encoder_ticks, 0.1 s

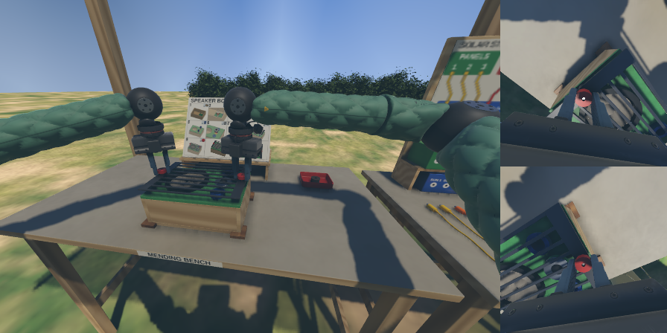R joints 109 25 -87 111 -71 93 -72, 614 66 149, 0 0 -100, -34 -94 0, 27. L joints 109 65 -88 118 106 -102 85, 636 339 147, 0 0 -100, 49 -87 1, 27. Torso joints 455. Camera 153 10 397, 90 6 -42, 7 -100 0
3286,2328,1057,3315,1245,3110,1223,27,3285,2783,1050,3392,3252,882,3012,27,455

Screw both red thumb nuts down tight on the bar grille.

3313,2328,1027,3314,1261,3086,1526,21,3266,2780,1073,3391,3247,870,2709,21,454
